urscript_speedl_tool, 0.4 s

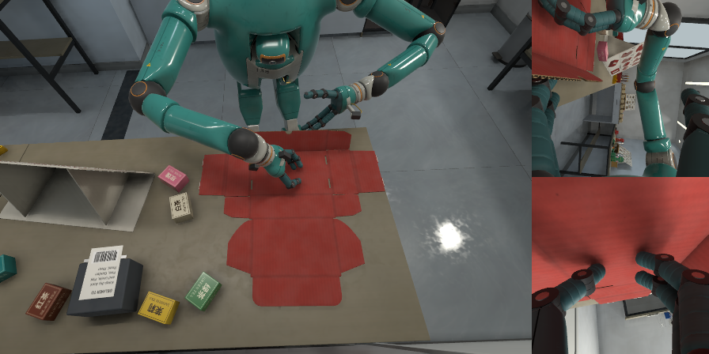R 67 668 412, 59 80 14, -5 -14 99, 31, tips 0 -25 145, 12 24 147, -12 23 147. L 103 566 551, -91 7 -42, -6 -100 -4, 126, tips 0 75 146, 12 -73 147, -12 -74 147. Base. Camera 1491, -3 86 51, 100 4 0

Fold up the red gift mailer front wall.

speedl(in_tool([0.000, 0.000, 0.000, 0.00, 0.00, 0.00]), a=5) # right
rq_move(193) # right
set_thumb([0.000, 0.000, 0.000]) # right
set_index([0.000, 0.002, -0.002]) # right
set_middle([0.000, 0.000, 0.000]) # right
speedl(in_tool([-0.016, -0.011, -0.007, 0.00, 0.00, 0.00]), a=5) # left
rq_move(0) # left
set_thumb([0.000, 0.000, 0.000]) # left
set_index([0.000, 0.000, 0.000]) # left
set_middle([0.000, 0.000, 0.000]) # left
set_base([0.000, 0.000, 0.000])
